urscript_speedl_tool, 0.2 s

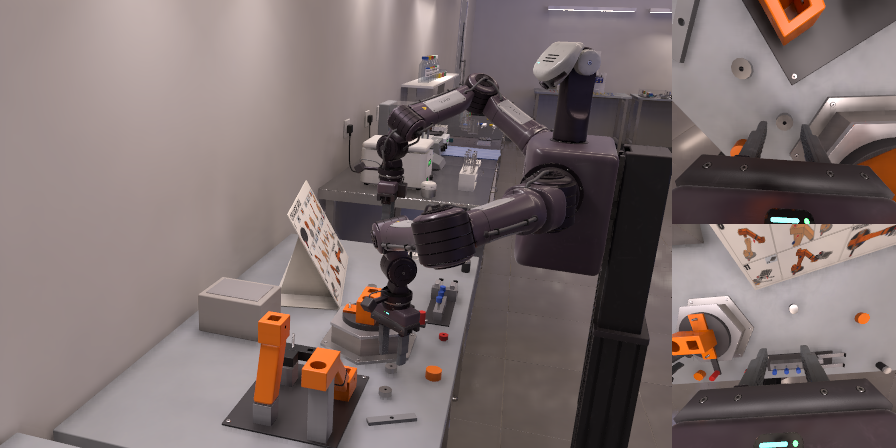R 158 483 1624, 0 100 0, 27 0 96, 46. L 152 680 1255, 0 100 0, -60 0 80, 47. Base. Camera 1525, 1 29 96, 100 -4 0

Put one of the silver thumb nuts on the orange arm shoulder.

speedl(in_tool([0.000, 0.000, 0.000, 0.00, 0.00, 0.00]), a=5) # right
rq_move(148) # right
speedl(in_tool([0.002, 0.000, 0.026, 0.00, 0.01, -0.08]), a=5) # left
rq_move(157) # left
set_base([0.000, 0.000, 0.00])
